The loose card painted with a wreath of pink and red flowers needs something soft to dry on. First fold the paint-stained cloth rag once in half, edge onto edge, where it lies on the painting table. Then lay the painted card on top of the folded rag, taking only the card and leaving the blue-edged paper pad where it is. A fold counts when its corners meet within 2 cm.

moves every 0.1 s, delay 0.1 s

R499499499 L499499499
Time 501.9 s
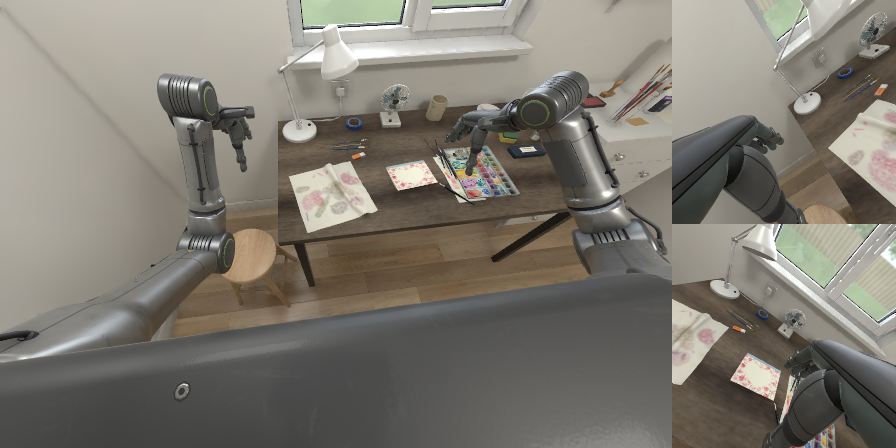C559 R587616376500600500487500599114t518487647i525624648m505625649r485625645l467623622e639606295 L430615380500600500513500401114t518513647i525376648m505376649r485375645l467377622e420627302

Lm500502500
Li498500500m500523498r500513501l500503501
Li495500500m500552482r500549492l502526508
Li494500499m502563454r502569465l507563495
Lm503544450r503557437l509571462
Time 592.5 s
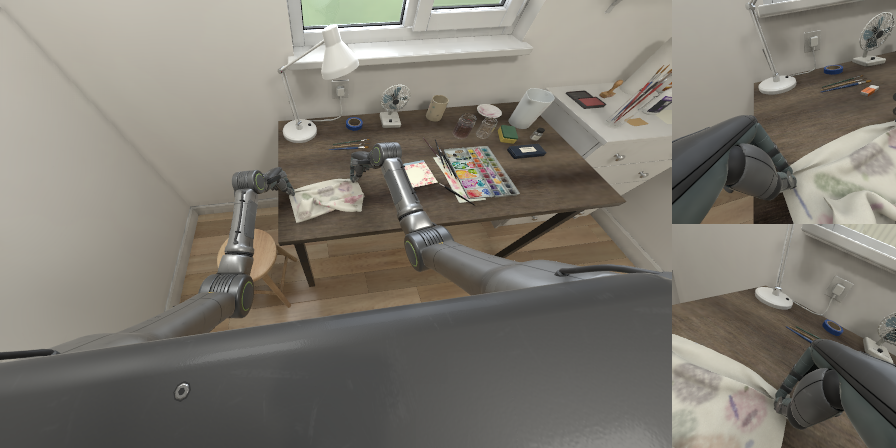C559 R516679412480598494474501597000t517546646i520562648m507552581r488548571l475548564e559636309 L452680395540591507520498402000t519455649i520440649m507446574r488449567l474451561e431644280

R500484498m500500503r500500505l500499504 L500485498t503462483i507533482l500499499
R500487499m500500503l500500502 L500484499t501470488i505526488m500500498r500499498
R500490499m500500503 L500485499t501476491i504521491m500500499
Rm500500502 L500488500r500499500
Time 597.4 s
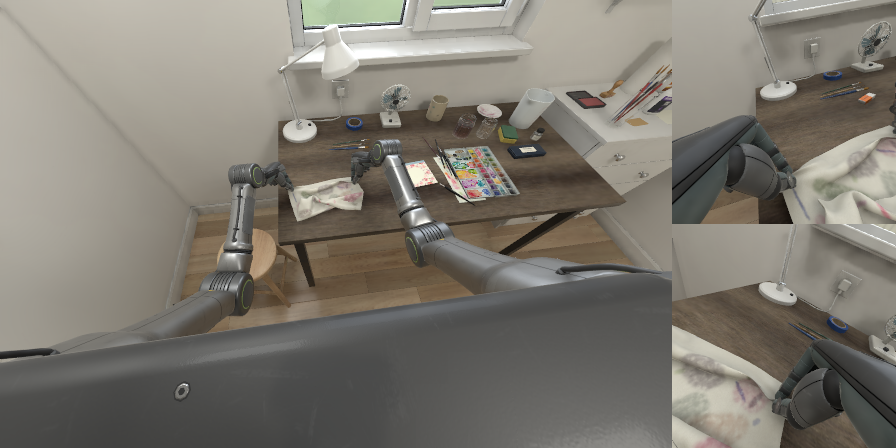C559 R517680411482598489472506596000t518544648i520558649m508552577r488549569l475548563e559635311 L452673395540591507520499402000t519454649i520438650m507446574r487448566l474450560e431643282

Rm500501498r499501498l500501499
Rm500501499r499502499l500501499
hold
Rr500502499
R501500498
R501497498
R500494499 L500498499
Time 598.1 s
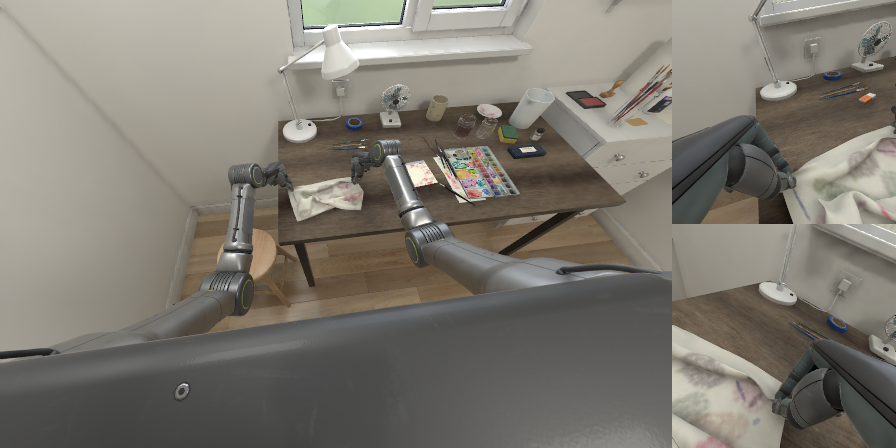C559 R517680410482598488472506596000t518544648i520558649m508553575r488551566l474550560e559635311 L452673395540591507520499402000t519454649i520438650m507446574r487448566l474450560e431643281

R499490500 L501497499
R498485501t504535484i507466481m500501499 L501495499
R498481503t503527489i505473487m500501498r500501498l500501499 L501493500
R497479505t502520493i504480491 L501491500
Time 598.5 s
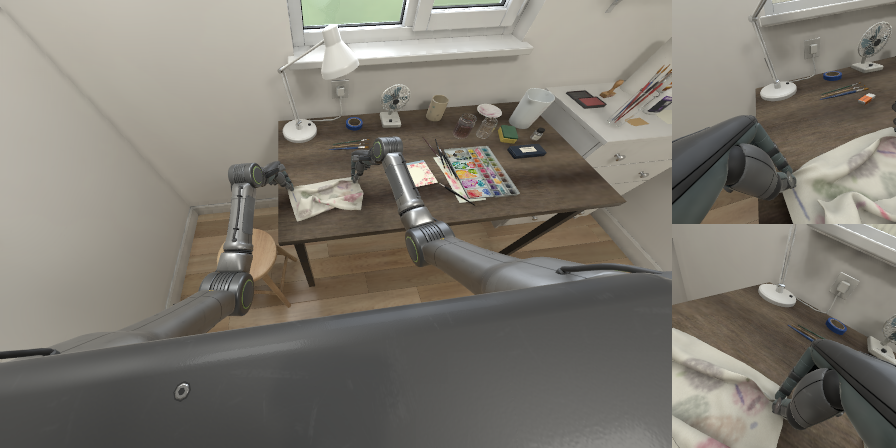C559 R516677411482598488472506596000t518544648i520558649m508554574r488552566l474550560e559635311 L452672394540591507520499402000t519454649i520438650m507446574r487448566l474450560e431643281

R496479507r500500499 L501490500
R496480507t502521493m500500501r500500501l501499501 L501491499
R496483506 L501493499
R497488504
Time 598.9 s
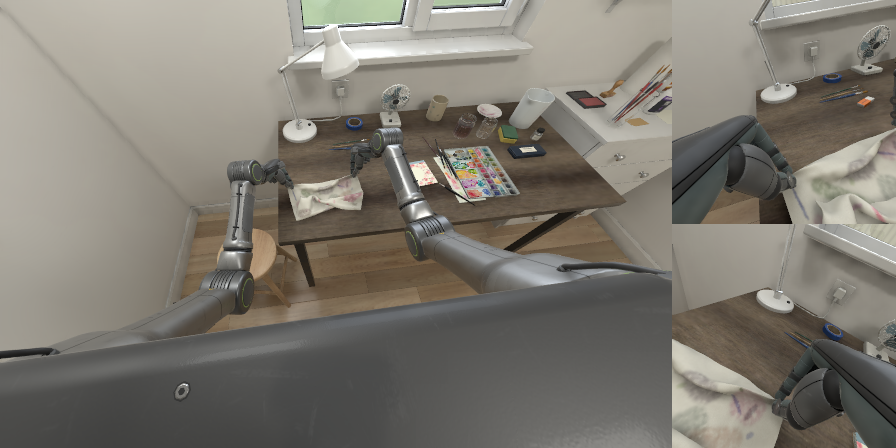C559 R515671413482598488472506596000t518543648i520559649m508554574r488552566l474550560e559632314 L452669395540591507520499402000t519454649i520438650m507446574r487448566l474450560e431642282

Rr499500500
hold
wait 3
R500496500501500501500 L500496500
R500492501502500501500 L500492500501501500500
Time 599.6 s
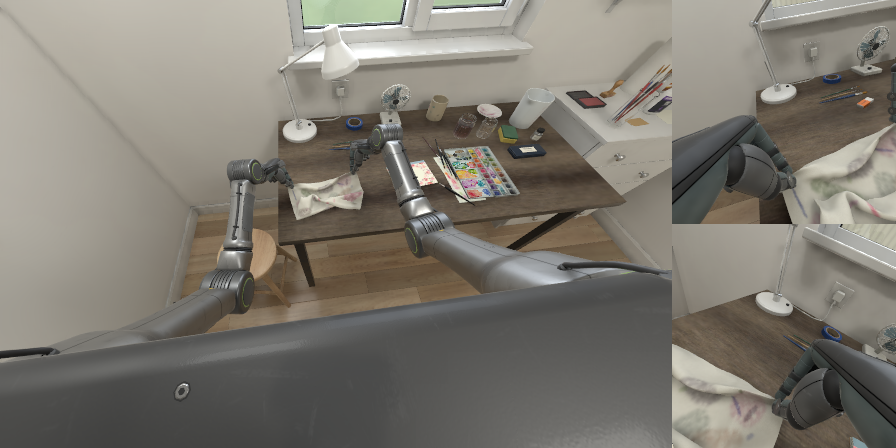C559 R515669414482598488472506596000t518543649i520559649m508554574r488552566l474550560e558631316 L453669395540591507520499402000t519454649i520438650m507446574r487448566l474450560e431642282

R499485503503500501500 L499484502502501500500
R498477505504499501500 L498476504503502499500
R497467508505499502500 L497467507503502499500
R497459511506499502500 L496459510503502499500
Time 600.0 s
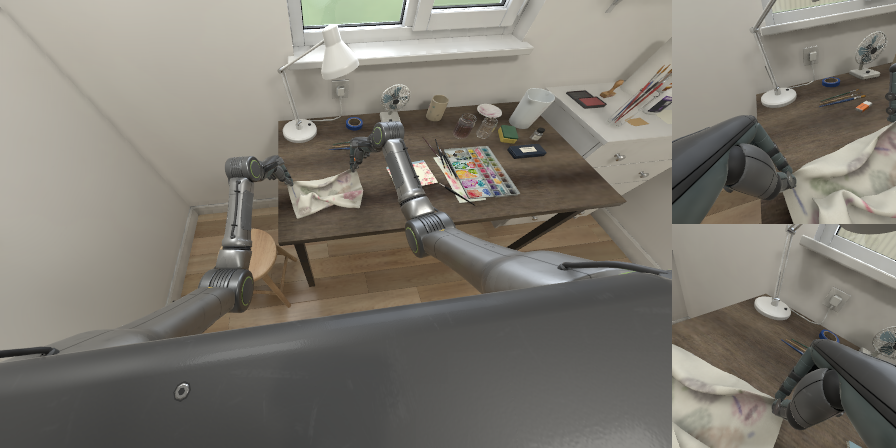C559 R515665415481598491472503596000t518543649i520559649m508554574r488552566l474550560e559630316 L452665396540591508519500402000t519454649i520438650m507446574r487448566l474450560e430642283

R496452515506499502500 L495452513503502499500
R495448518506499502500 L494447516503502499500
R494445521506498502500 L493444518503503499500
R493445521506498502500 L492444519503503499500
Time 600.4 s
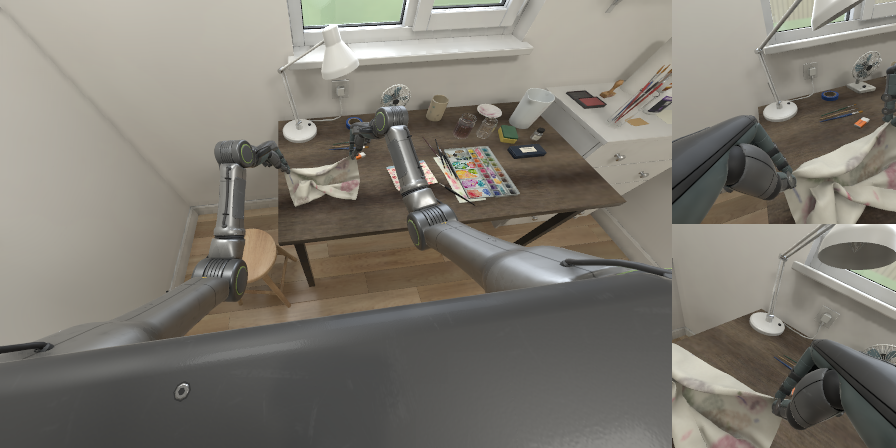C559 R513651420479598497471496595000t518543649i520559649m508554574r488552566l474550560e560626321 L451651400542590510517504401000t519454649i520438650m507446574r487448566l474450560e426637290

R493445522506498502500 L493444519503503499500
R494445521506499502500 L493444519504502499500
R494447519506499502500 L494445517504502499500
R494449517506499502500 L494447515504502499500
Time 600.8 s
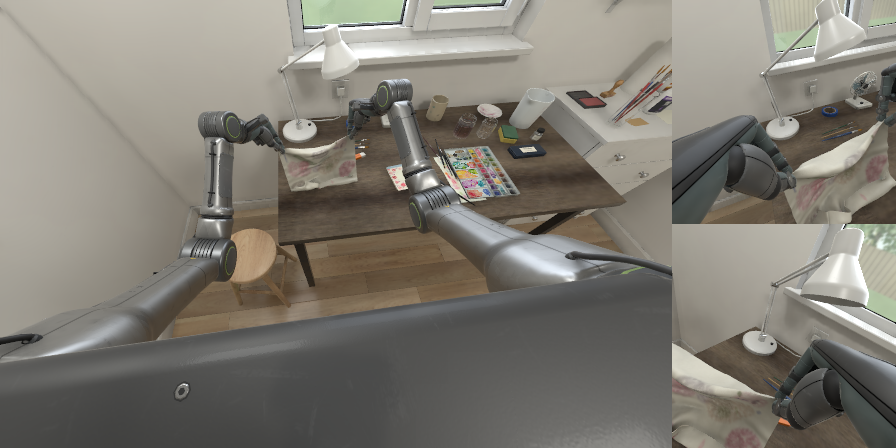C559 R511634428477597503469490594000t518543648i520559649m508554574r488552566l474550560e560618328 L449633406543590512514507401000t519454649i520438650m507446574r487448566l474450560e420629299

R495453513506499502500 L495452511503502499500
R497458510507499502500 L496458508503502499500
R498465505507499502500 L498465505504502498500
R499471502506499502500 L499472502504502499500
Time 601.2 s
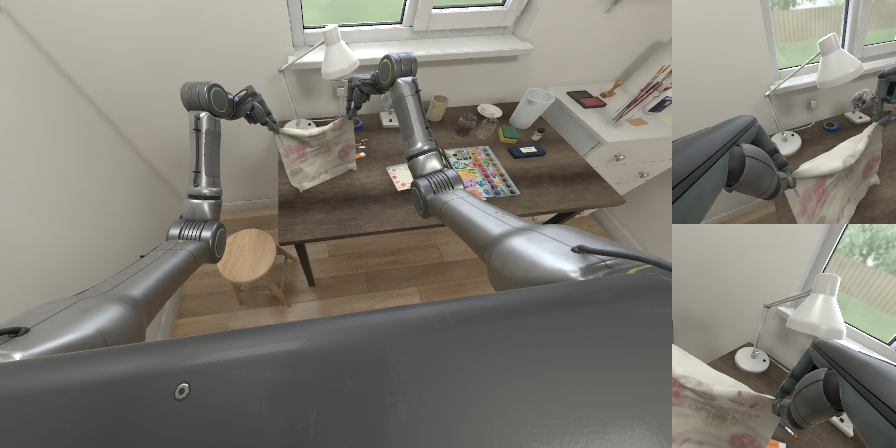C559 R509619433475596509468483593000t518543649i520559649m508554574r488552566l474550560e560610334 L447617411544589515512510401000t519454649i520438650m507446574r487448566l474450560e415621307

R499479500505499502500 L499479500503502499500
R500486500 L500486499
R500492499
L500495499
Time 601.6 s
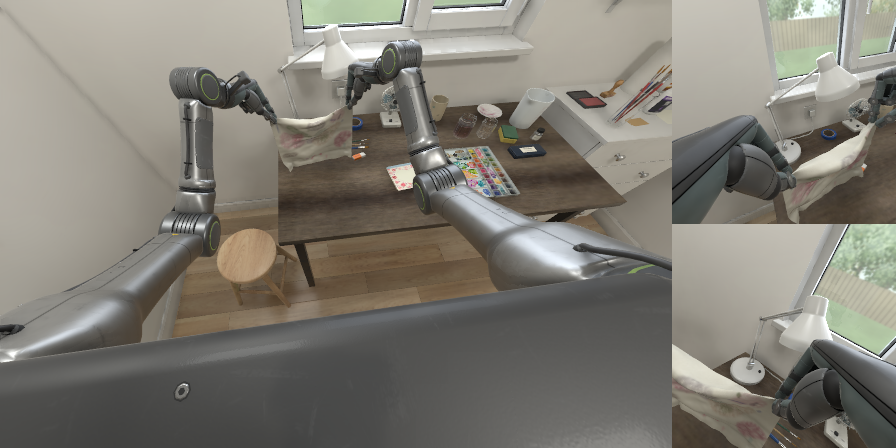C559 R509611434473595515467477592000t518543649i520559649m508554574r488552566l474550560e561609335 L447610412545588517510514401000t519454649i520439650m507446574r487448566l474450560e413617309

hold
L500498499
hold
hold
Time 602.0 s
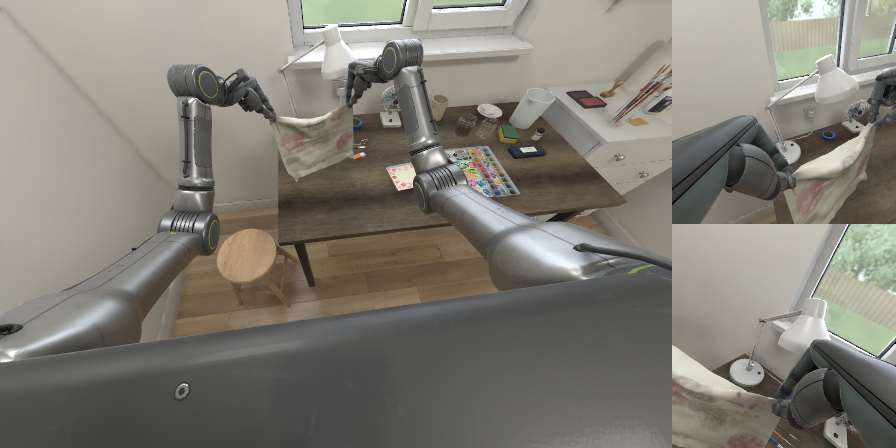C559 R509610434473595515467476591000t518543649i520559649m508554574r488552566l474550560e561609335 L447609412545588517510514401000t519454649i520439650m507446574r487448566l474450560e413617310

hold
hold
hold
hold
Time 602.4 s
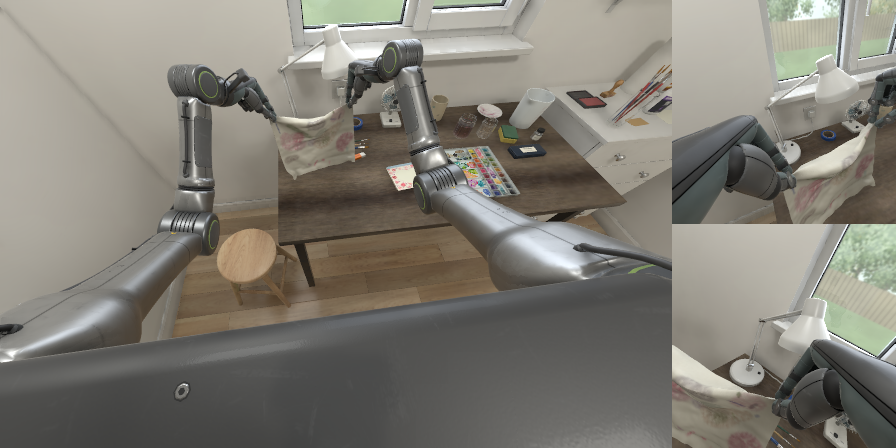C559 R509610434473595515467476591000t518543649i520559649m508554574r488552566l474550560e561609335 L447609412545588517510514401000t519454649i520439650m507446574r487448566l474450560e413617310

hold
hold
hold
hold
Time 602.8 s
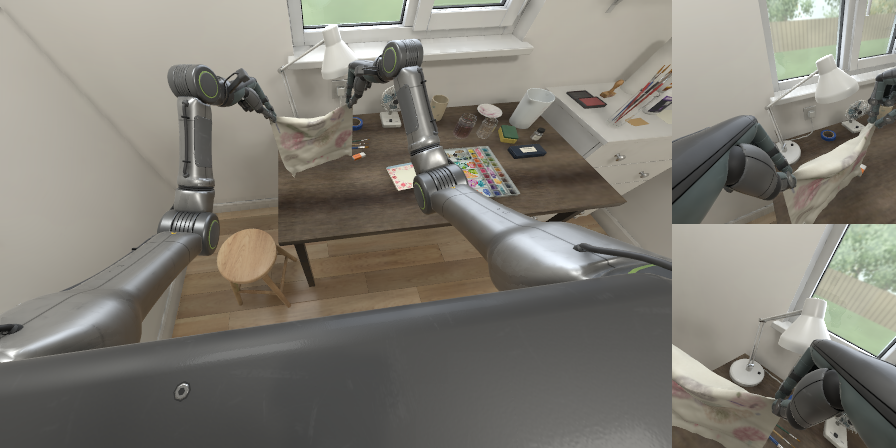C559 R509610434473595515467476591000t518543649i520559649m508554574r488552566l474550560e561609335 L447609412545588517510514401000t519454649i520439650m507446574r487448566l474450560e413617310

hold
hold
hold
hold
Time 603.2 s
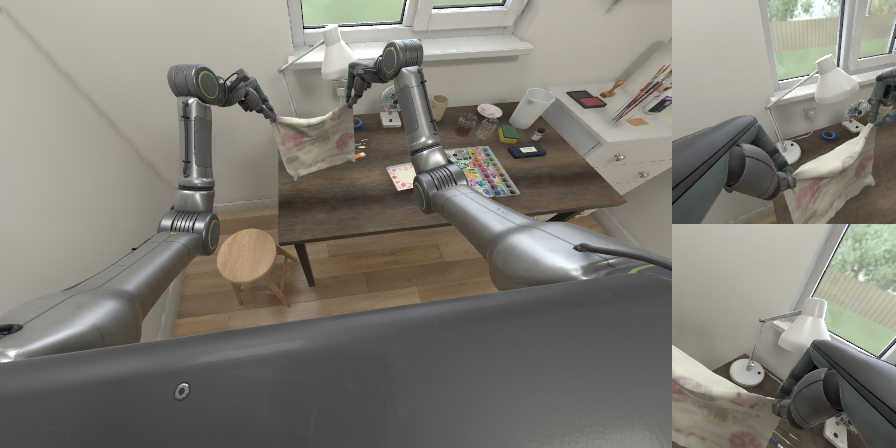C559 R509610434473595515467476591000t518543649i520559649m508554574r488552566l474550560e561609335 L447609412545588517510514401000t519454649i520439650m507446574r487448566l474450560e413617310

hold
hold
hold
hold
